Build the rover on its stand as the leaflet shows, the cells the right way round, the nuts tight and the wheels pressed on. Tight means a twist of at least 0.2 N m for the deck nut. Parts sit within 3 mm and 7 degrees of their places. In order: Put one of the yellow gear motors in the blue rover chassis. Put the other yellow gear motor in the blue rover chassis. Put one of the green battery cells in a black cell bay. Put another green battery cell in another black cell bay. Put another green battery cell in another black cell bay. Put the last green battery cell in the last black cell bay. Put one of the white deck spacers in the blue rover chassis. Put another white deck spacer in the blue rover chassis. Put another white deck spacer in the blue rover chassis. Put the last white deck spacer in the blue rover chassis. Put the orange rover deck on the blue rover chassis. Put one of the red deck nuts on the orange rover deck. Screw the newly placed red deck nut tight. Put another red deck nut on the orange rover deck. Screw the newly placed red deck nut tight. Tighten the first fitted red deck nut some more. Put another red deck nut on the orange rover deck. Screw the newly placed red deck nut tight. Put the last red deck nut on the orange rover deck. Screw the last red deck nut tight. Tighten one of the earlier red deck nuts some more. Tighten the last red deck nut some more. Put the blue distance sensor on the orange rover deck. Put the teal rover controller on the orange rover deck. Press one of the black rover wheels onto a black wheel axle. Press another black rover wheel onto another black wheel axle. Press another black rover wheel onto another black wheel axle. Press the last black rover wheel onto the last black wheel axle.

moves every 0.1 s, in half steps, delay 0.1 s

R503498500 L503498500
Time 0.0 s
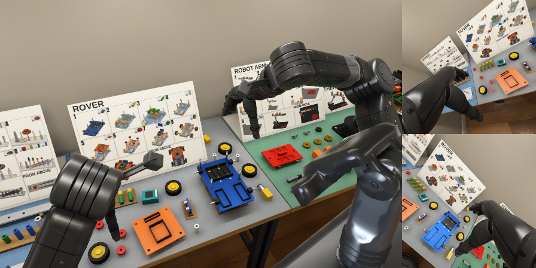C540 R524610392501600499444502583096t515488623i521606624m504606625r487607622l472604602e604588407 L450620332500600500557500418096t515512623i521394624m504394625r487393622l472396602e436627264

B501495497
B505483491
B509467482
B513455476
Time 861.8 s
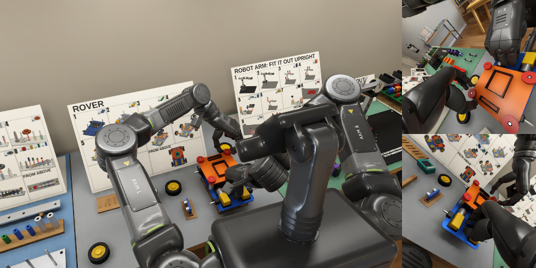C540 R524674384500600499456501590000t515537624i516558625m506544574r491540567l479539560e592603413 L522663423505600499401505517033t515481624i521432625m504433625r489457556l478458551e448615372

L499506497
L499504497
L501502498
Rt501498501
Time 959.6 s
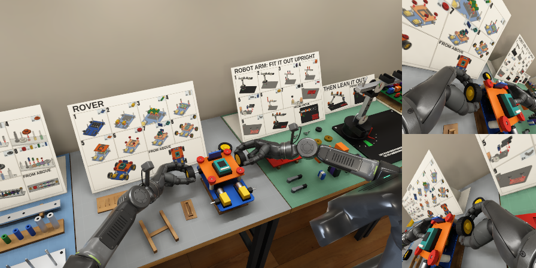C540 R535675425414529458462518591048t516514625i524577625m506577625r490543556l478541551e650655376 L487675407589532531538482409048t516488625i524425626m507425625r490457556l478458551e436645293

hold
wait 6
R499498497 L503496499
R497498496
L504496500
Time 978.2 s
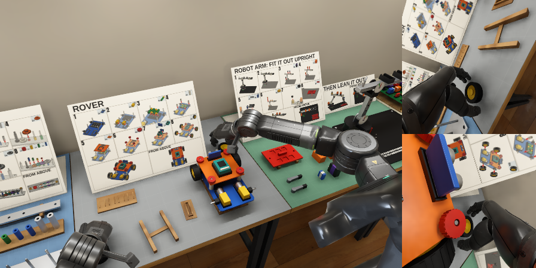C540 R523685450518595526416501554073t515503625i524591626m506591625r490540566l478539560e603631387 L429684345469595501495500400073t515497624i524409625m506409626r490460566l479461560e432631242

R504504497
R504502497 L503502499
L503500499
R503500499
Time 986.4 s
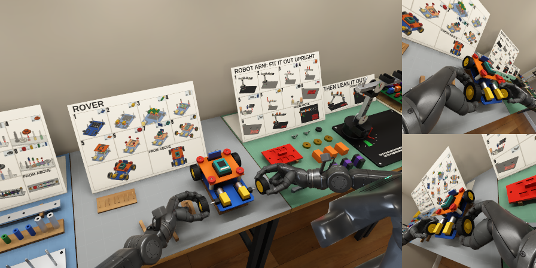C540 R549675395414531460461510592048t516514624i524577626m506577625r490543556l478542551e672644363 L498674374589531534538491408048t515486624i524423625m506423625r490457556l478458551e430631272

hold
hold
L501498498
hold
hold
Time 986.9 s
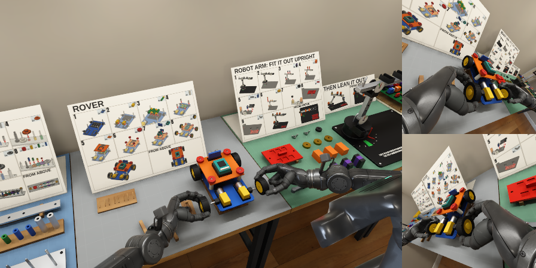C540 R549675394414531460461510592048t516513624i524577626m506576625r490543556l478542551e672643364 L499675375589532534538491408048t515486624i524423625m506423625r490457556l478458551e430631273

hold
hold
R498498499 L499498497
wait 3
R499498497
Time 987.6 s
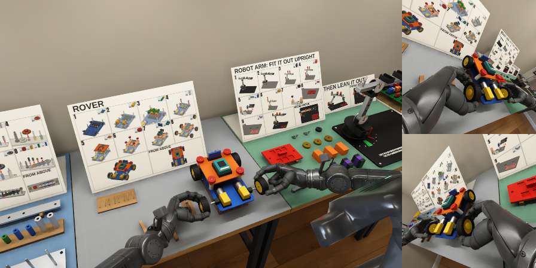C540 R549675395414531460461510592048t516513624i524577626m506576625r490543556l478542551e671643364 L498675375589532534538491408048t515486624i524423625m506423625r490457556l478458551e430631272

hold
R497496496 L504498500
R496496494499502502500 L505500503
R495496493 L507500503
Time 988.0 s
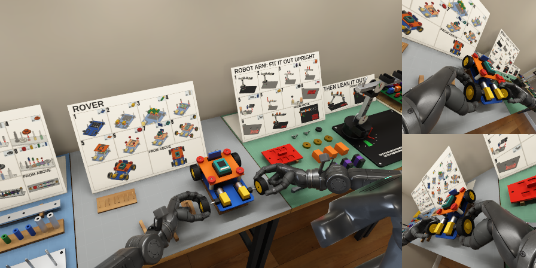C540 R548675394414531460461510592048t516513624i524577626m506576625r490543556l478542551e671643364 L499675375589531534538491408048t515486624i524423625m506423625r490457556l478458551e430631273

R496498494499502502500 L505500503500498500500
R495498496501502503500 L506496501
R495498496501502503500 L507496499
L504498500
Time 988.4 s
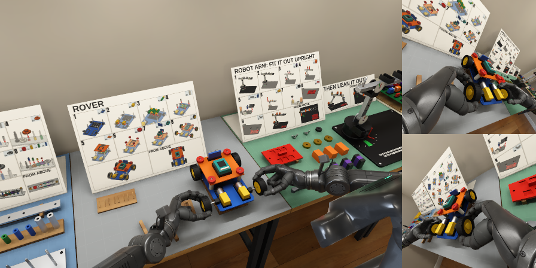C540 R547675394413529461462509592048t516513624i524577626m506576625r490543556l478542551e671646364 L500675375588531534539491408048t515486624i524423625m506423625r490457556l478458551e430629275

R497498496499502502500 L504498502
hold
hold
hold
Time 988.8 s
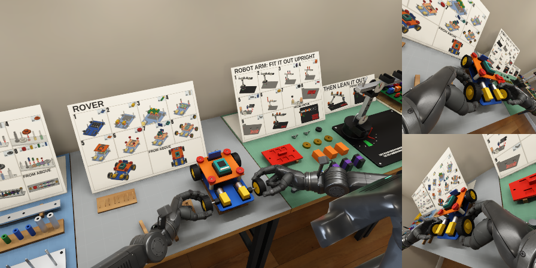C540 R547675393412528462463510592048t516513624i524577626m506576625r490543556l478542551e671649363 L500675376588531535539491408048t515486624i524423625m506423625r490457556l478458551e430628276

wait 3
R499498497 L502498496
Li498512498m501514496
hold
hold
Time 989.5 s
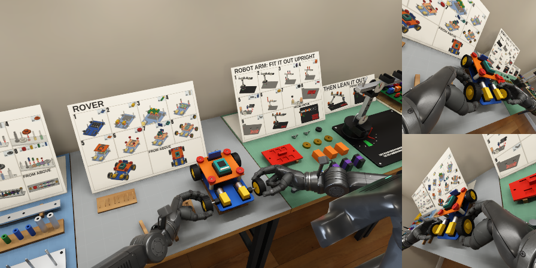C540 R547675393412528462463509592048t516513624i524577626m506576625r490543556l478542551e671649363 L501675376588531535539491408048t515486624i524423625m506423625r490457556l478458551e430628276

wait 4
R499498497 L504496497
R497498496
L504496500
R497500496
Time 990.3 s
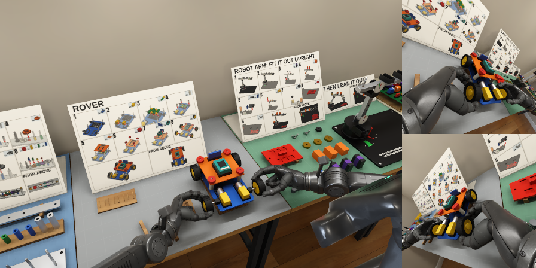C540 R546675393412528462463509592048t516513624i524577626m506576625r490543556l478542551e671650363 L501675375588532534539491408048t515486624i524423625m507423625r490457556l478458551e431627276

R497498496 L504496502
R497498496
R497498496 L504496500
R497498496
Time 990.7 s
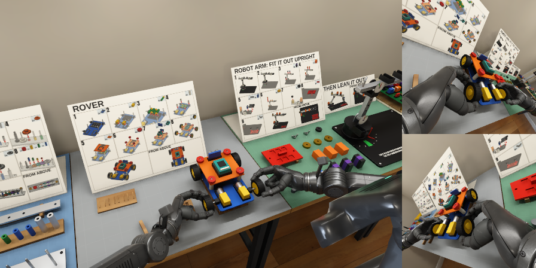C540 R546675393412528462463509592048t515513624i524577626m506576625r490543556l478542551e670651363 L501675376588531535539491408048t515486624i524423625m507423625r490457556l478458551e431627277

L504496500
L505496498
Lt503476496m499514496
hold
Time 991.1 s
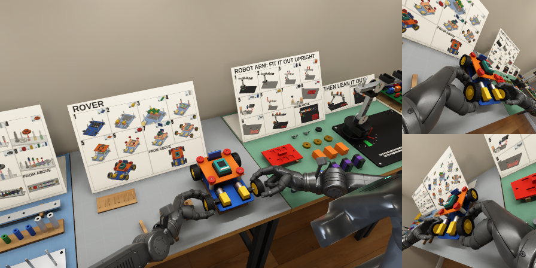C540 R545675393412528462463509592048t515513624i524577626m506576625r490543556l478542551e670651363 L502675376588532535539491408048t515486624i523423625m507423625r490457556l478458551e431626278

hold
hold
hold
R498498499 L504498500
R496496498
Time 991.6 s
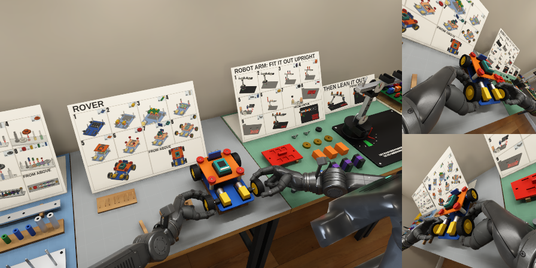C540 R545675393412528462463509592048t515513624i524577626m506576625r490543556l478542551e670651363 L502675376588532535539491408048t515486624i523423625m506423625r490457556l478458551e431626278

R495496497 L507498499
R495496496
R495498496 L506498501
R496498494
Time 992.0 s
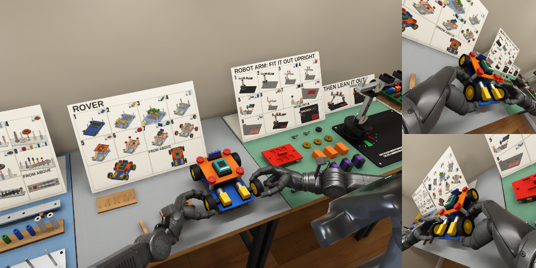C540 R544675393412528462463509592048t515513624i524576626m506576625r490543556l478542551e670652363 L503675376588532535539491408048t516486624i523423625m506423625r490457556l478458551e431626279

R495498496 L506498501
R495498496 L504498500
R495498496 L507498499
R495498496t504524496i498486497
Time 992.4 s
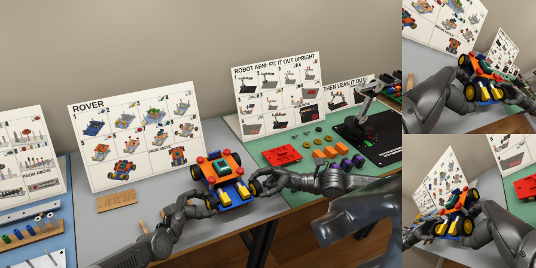C540 R543675392412528462463509592048t515513624i524576626m506576625r490543556l478542551e669654363 L504675377588532535539491408048t516486624i523423625m506423625r490457556l478458551e431625280

R495498496 L505498498t501476496
R495498496 L506498501
R495498496
R495498496 L506498501
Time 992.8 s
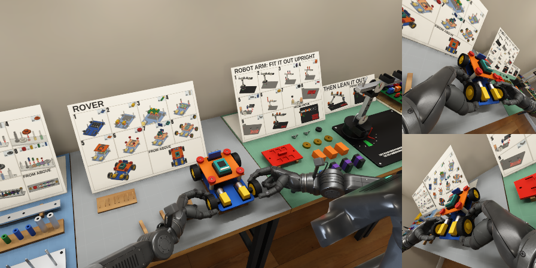C540 R543675392412528462463509592048t515513624i523576625m506576625r490543556l478542551e669655363 L504675377588531535539491408048t516486624i523423625m506423625r490457556l478458551e432625281

L509498500
R494498495
L509498500
R493498492 L511500501
R491498491
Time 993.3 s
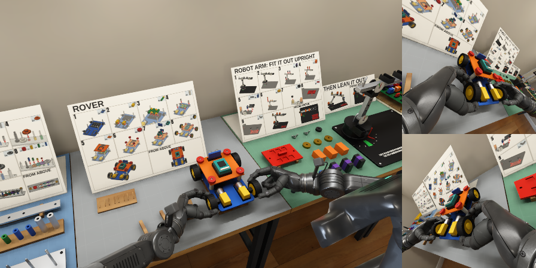C540 R543675392412528462463509592048t515513624i523576625m506576624r490543556l478542551e668655363 L505675377588531535539491408048t515486624i523423625m506423625r490457556l478458551e432624282

L513500500
hold
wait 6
R492500494 L512500499
L510500498
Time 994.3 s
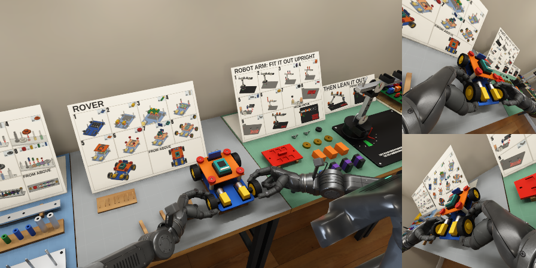C540 R543675392412528462463509593048t515513624i523576625m506576624r490543556l478542551e668655363 L505675377588531535539491409048t515486624i523423625m506424625r490457556l478458551e432624282

R495498493 L508500497
R496498494
L506500496
R498498495 L505498498
L504498497t500476496i499511499
R499498497 L502498496
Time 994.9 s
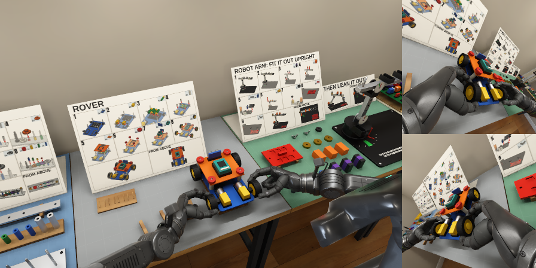C540 R543675392412528462463509592048t515513624i523576625m506576624r490543556l478542551e669655363 L505675377588531535539491408048t515486624i523423625m506424625r490457556l478458551e432625281

R502498496
L502498496
R503498499 L500498496
hold
R503498499
